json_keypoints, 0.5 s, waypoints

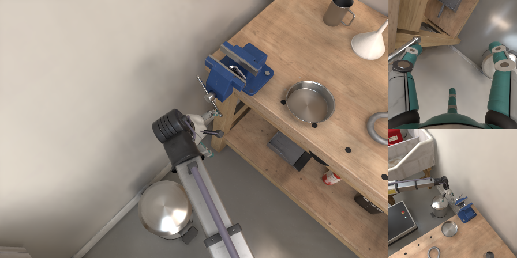R 732 -388 845, 0 -47 -88, -2 88 -47, 141, tips 0 -72 150, 71 41 147, -71 41 147. Camera 488 -111 1697, 29 -28 -91, -72 -69 -1
{"arm": {"points": [732.2, -331.9, 950.9, 734.0, -458.9, 882.3, 730.9, -316.9, 807.3], "thumb": [0.0, -71.7, 149.7], "index": [70.8, 40.8, 146.7], "middle": [-70.7, 40.8, 146.7]}}

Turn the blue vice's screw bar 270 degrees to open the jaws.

{"arm": {"points": [719.1, -320.7, 971.3, 719.9, -461.7, 938.3, 719.0, -342.8, 828.2], "thumb": [0.0, -87.6, 144.8], "index": [70.7, 40.7, 146.8], "middle": [-70.7, 40.7, 146.8]}}
